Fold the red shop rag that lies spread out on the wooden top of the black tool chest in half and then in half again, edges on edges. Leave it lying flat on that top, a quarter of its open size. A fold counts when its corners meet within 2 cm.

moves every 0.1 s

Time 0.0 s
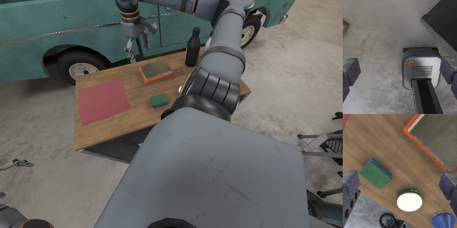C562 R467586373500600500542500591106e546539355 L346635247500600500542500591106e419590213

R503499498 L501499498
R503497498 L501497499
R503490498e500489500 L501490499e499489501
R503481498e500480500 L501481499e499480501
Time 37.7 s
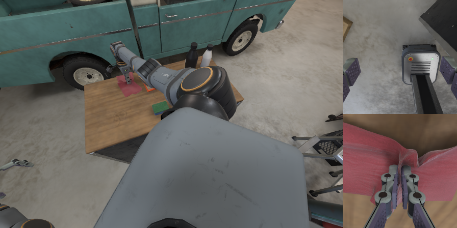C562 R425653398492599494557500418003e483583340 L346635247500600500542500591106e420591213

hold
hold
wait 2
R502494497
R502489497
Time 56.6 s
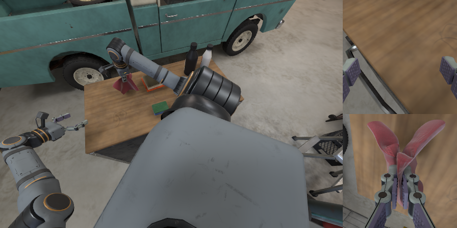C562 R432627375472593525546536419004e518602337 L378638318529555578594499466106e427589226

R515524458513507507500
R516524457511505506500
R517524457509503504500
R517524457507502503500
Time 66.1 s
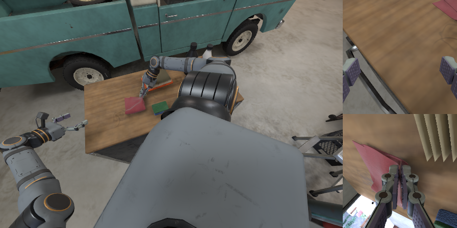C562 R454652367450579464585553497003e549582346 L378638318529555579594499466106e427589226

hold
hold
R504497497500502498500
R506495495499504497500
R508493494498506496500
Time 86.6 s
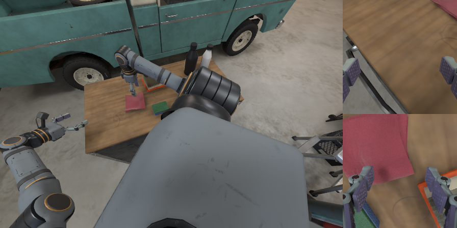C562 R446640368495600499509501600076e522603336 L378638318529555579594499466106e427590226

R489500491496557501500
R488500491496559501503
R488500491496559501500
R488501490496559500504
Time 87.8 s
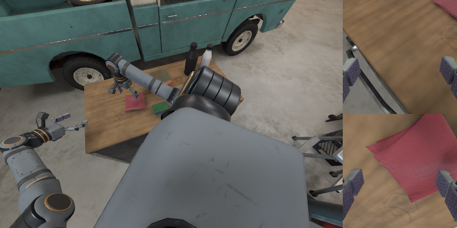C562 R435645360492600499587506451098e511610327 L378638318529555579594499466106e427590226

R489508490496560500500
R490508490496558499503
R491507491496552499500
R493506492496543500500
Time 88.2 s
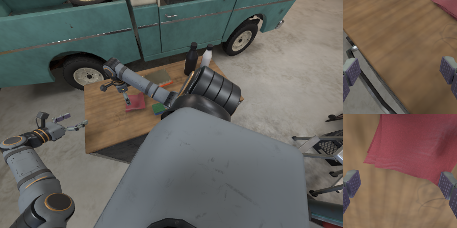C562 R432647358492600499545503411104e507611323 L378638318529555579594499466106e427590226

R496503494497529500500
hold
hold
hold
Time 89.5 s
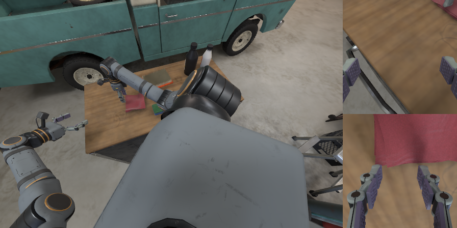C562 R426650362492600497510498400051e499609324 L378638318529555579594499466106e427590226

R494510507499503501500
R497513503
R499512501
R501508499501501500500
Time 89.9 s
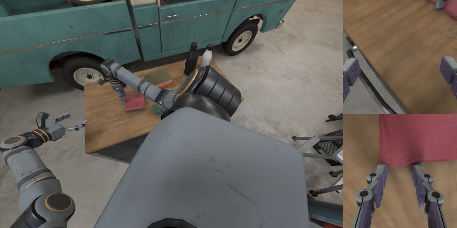C562 R423654365492600496507497400037e497608324 L378638318529555579594499466106e427590226

R503504499501501500500
R505504498500502500500
R507503499500503500500
R508503499499504500500
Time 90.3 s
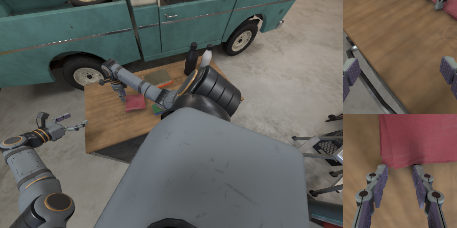C562 R424654365491600498505498400037e498608325 L378638318529555579594499466106e427590227

R509503499
R509503499499504499500
R508503499
hold
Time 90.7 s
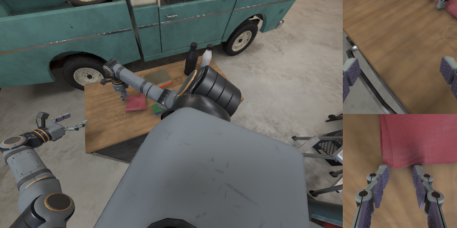C562 R425654365491600498502498400037e500609325 L378638318529555579594499466106e427590227

hold
hold
R503502499502500500500
R502502498503500500495
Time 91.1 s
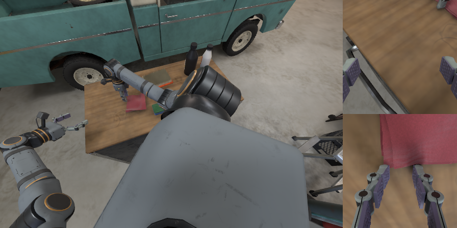C562 R426654365491600499501499400037e501609325 L378638318529555579594499466106e427590227

R502502497503500500500
R502502496502500500490
R502503496
R501503496501500500495
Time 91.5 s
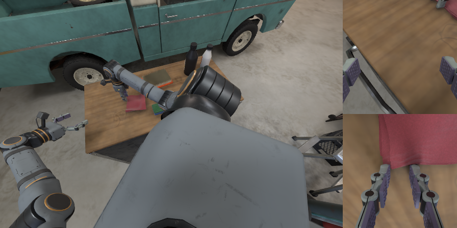C562 R426654365491600501501501400026e501610324 L378638318529555579594499466106e427590227

R501503495
R501503495500500499494
R502503494
R502504495499500500495
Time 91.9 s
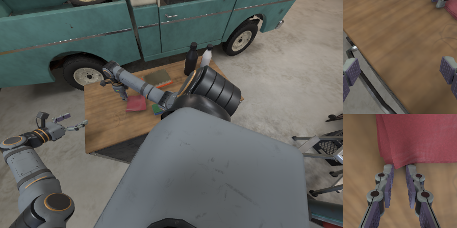C562 R426654364492600501501501400017e501610323 L378638318529555579594499466106e427590227

R502504494
R502504495500500500497
hold
hold
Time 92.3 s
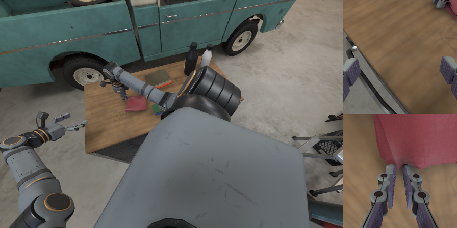C562 R426654363491600502501502400012e501611323 L378638318529555579594499466106e427590227

R501503497
hold
R501503497499500500500
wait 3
R501504496500500500497
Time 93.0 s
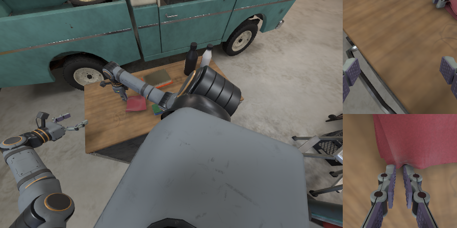C562 R426654363491600501501501400012e501611323 L378638318529555579594499466106e427590226

R501504494499500500503
R502503493496499500500
R502503492492498499513
R502502492490498499500
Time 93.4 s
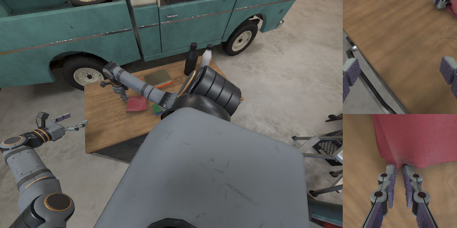C562 R426654362491600499502499400012e501610323 L378638318529555579594499466106e427590227

R502501491489497499525
R502501491490497500500
R502501491492497500524
R502501490493496500500
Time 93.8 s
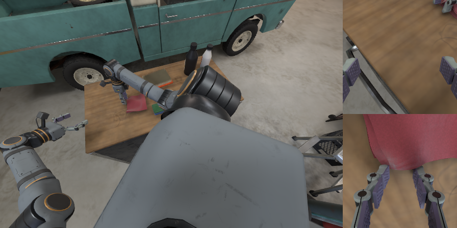C562 R426654360492599488505489401042e500609325 L378638318529555579594499466106e427590227

R503501489495495499517
R504500488496491499500
R505500488497487499508
R506500490498483500500
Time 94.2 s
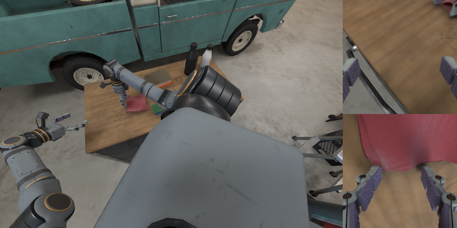C562 R427654356494598483513484402064e500609324 L378638318529555579594499466106e427590226

R506501492499481500505
R507502493500481500500
R507503493502483501510
R506504492504489501500
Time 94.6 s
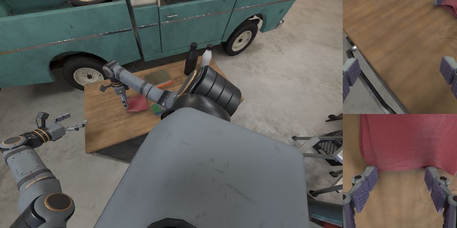C562 R429654354497598483532484407075e500610323 L378638318529555579594499466106e427590226

R505505490506496502513
R503505490507501503500
R503505490506503503512
R502506490505504502500
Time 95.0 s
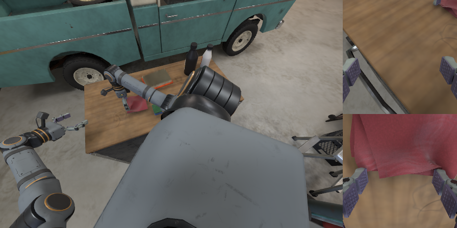C562 R430656352495599489536491407091e504613320 L378638318529555579594499466106e427590226

R501506491504505501511
R501506491
R501506492502504500500
R501504494
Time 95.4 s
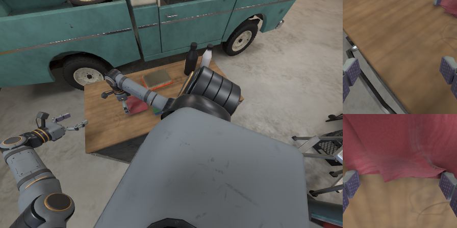C562 R430658350494600494531496405106e506615317 L378638318529555579594499466106e427590226

hold
hold
R501502498499500500500
hold
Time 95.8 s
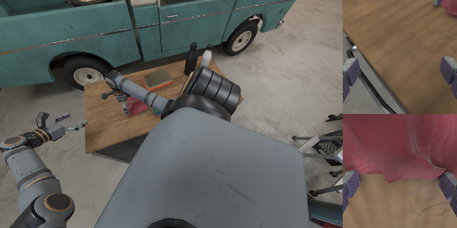C562 R430659349493600495530498405106e506615316 L378638318529555579594499466106e427590227

hold
hold
R501494499498501500500
R501486501499503500497
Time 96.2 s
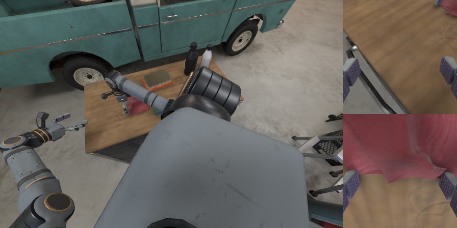C562 R430658349493600495529497404106e506615316 L378638318529555579594499466106e427590226

R501480507500507500496
R501476513502511500509
R501478516503512500500
R501481515503512501500
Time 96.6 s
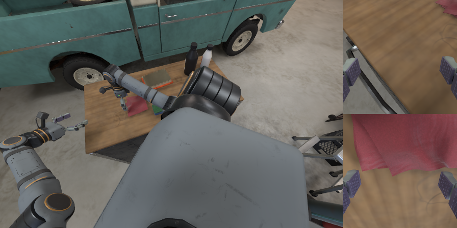C562 R430652352492600497520498402104e506614319 L378638318529555579594499466106e427590226

R501487510
hold
hold
hold
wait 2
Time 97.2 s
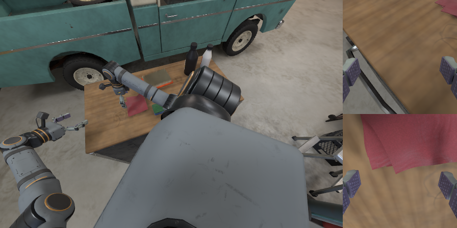C562 R430649355491600499513500401104e506613321 L378638318529555579594499466106e427590226

hold
R501498510497503499500
R502498522494506498500
R502497536490510498500
R503497544487512498500
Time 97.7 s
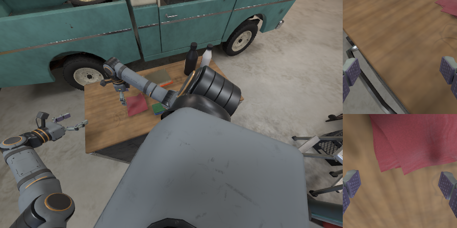C562 R430649361493600494508494400104e505609326 L378638318529555579594499466106e427590227

R503496550486513498500
R503495551485514498500
R503495548486513498500
R503495543488512498500
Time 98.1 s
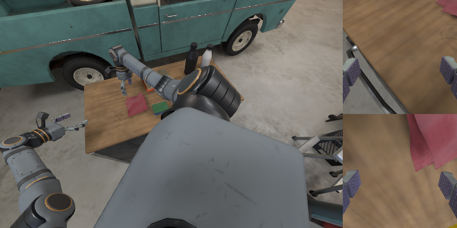C562 R431648377494597478493477403104e497597336 L378638318529555579594499466106e427590226

R503496534491510498500
R503496525493507499500
R502497514496504499500
hold
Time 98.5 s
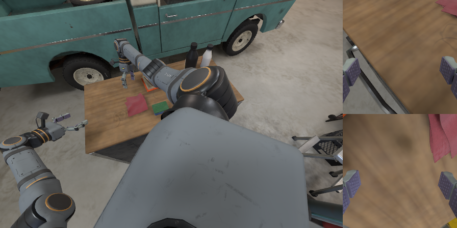C562 R432648388493594468484467407104e487583342 L378638318529555579594499466106e427590226

hold
hold
hold
hold
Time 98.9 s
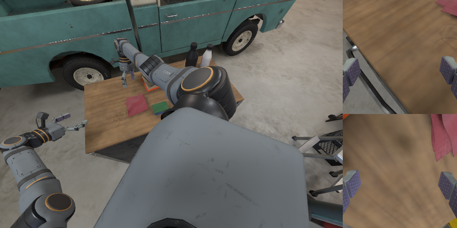C562 R431648388493595468483467407104e485581342 L378638318529555579594499466106e427590226

R502498495502494501496
R502498493503488502492
R502498490503481502500
R502498489503478502488
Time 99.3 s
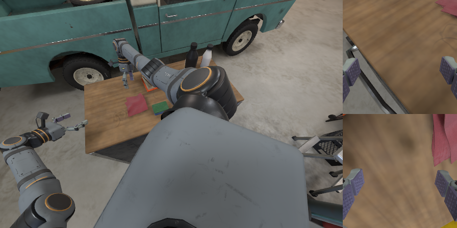C562 R431648387496595470497470405094e486584341 L378638318529555579594499466106e427590226

R501498489504477503500
R501499489504476503495
R501499490504476503500
R501499490504476502495
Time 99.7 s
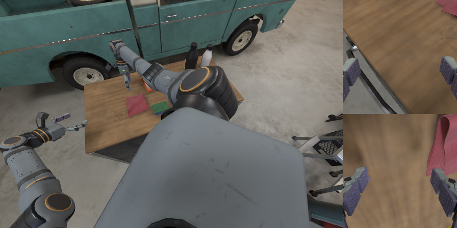C562 R431648384500596474523474406086e487587340 L378638318529555579594499466106e427590226

R501498490504476502500
R501499490504476503495
R501499490504476503500
R501499490504476503496
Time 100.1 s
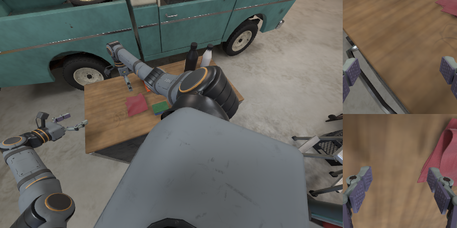C562 R431648382504598479548480415077e488591337 L378638318529555579594499466106e427590226

R501499490504476503500
R500499490503476502495
R500499491503476502500
R500499491504476502495
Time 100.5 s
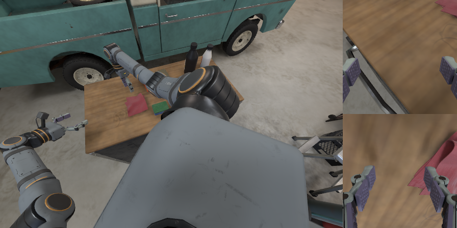C562 R431648380506599484570484430068e489594335 L378638318529555579594499466106e427590226

R501498491504476503500
R501499490504476503495
R501499490504476503500
R500499490504476502496
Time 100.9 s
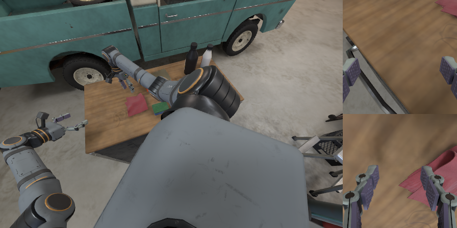C562 R431648377506599490587490451059e492598333 L378638318529555579594499466106e427590226

R500498491504476502500
R500499491504476502495
R500499491504476503500
R500499491504476503495
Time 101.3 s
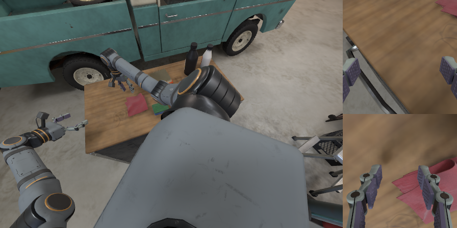C562 R431648375506600496596493473052e494602330 L378638318529555579594499466106e427590226

R500499491503476503500
R500499491503476502496
R500500491504476502500
R499500491504476503496
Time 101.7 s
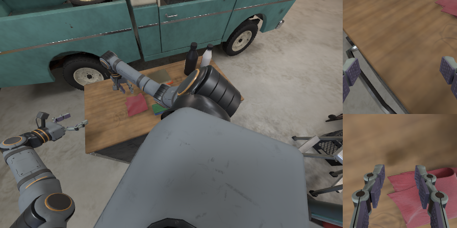C562 R430648372503600502600497503042e496605328 L378638318529555579594499466106e427590226

R500500491504477503500
R500501491503478503497
R500503492503481502500
R500505494503485502500
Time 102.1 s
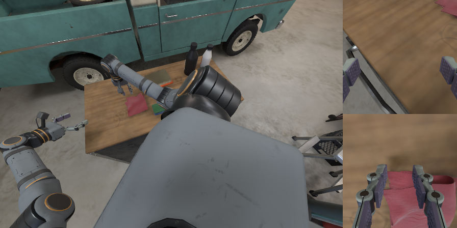C562 R430649370499600506597500526037e500607326 L378638318529555579594499466106e427590226

R500509495502490501500
R501512497
R501509498
R501505498
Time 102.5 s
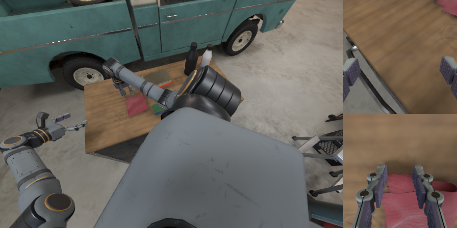C562 R430653369498600507595500532037e501609325 L378638318529555579594499466106e427590226

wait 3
R501499499
hold
R501500499
R501502499
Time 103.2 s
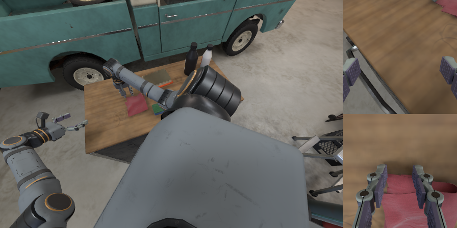C562 R430653369498600507595500532037e501609325 L378638318529555579594499466106e427590226

R501503498
R502504498
R502503498
R502503498
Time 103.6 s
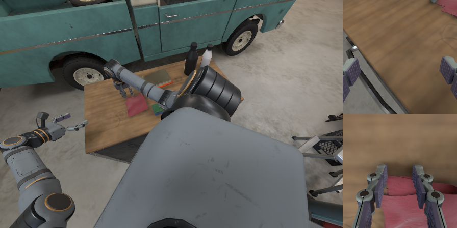C562 R430654370498600507595500532037e501609324 L378638318529555579594499466106e427590226

hold
hold
R501500499
R501497498
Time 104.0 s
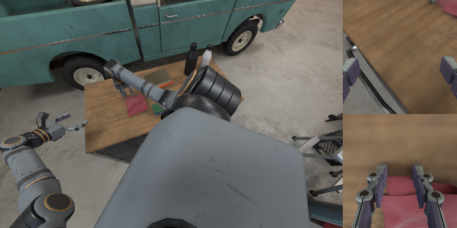C562 R430654370498600507595500532037e501609325 L378638318529555579594499466106e427590227

R502496498
R502497497
R502498497
R502500497
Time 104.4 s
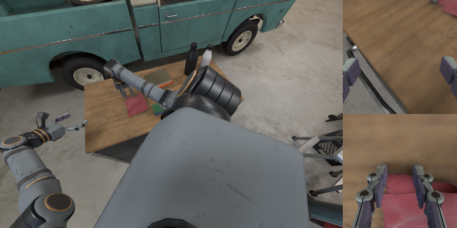C562 R431654369498600507595500532037e502609324 L378638318529555579594499466106e427590226

R501501498
R501502498
R500502499
hold
hold
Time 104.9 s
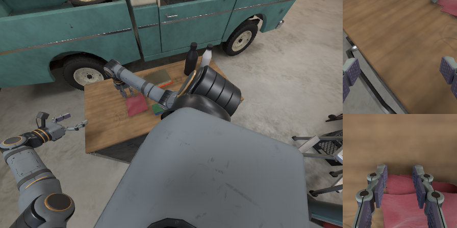C562 R430654369498600507595500532037e501609324 L378638318529555579594499466106e427590227

hold
R500501498500500500496
R499501498500500500492
R498501498
R498502498500500500490
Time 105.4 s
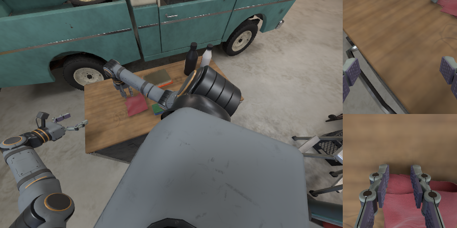C562 R430654369498600507595500532029e501609324 L378638318529555579594499466106e427590226

R498502498
R498502498500500500495
R498502497
R498502498500500500495
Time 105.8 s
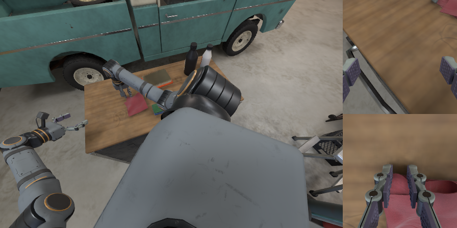C562 R429654369498600507595500532021e500609324 L378638318529555579594499466106e427590227

R498502497
R498502498500500500496
R498502497
R498502498
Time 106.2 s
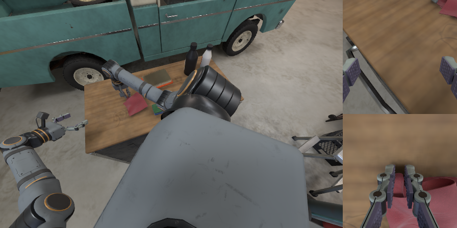C562 R428654369498600507595500532013e499609324 L378638318529555579594499466106e427590227

R498502498
hold
hold
hold
